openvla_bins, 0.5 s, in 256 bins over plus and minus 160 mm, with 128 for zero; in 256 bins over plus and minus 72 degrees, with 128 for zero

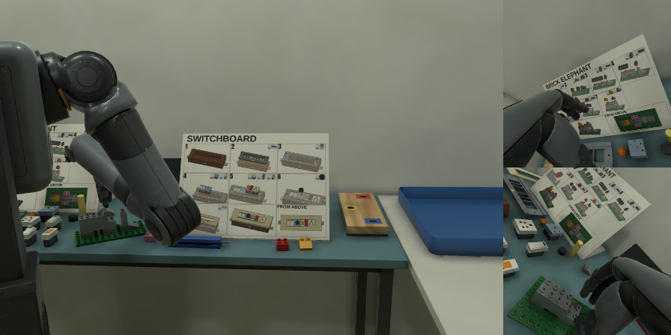R -402 88 1259, 2 97 26, -34 -24 91, 27, tips 17 25 123, 25 69 125, 6 69 125, -13 40 67. L -648 -97 1303, 3 96 27, 38 24 -89, 96, tips 17 13 122, 29 -106 123, 6 -107 125, -18 -107 121. Base. Camera 1286, -3 -96 -27

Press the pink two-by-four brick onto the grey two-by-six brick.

213 145 122 129 170 140 193 128 110 128 130 147 128 128 147 128 128 128 128 128 128 128 128 128 128 255 128 128 128 128 128 128 128 128 128 128 128 128 128 128 128
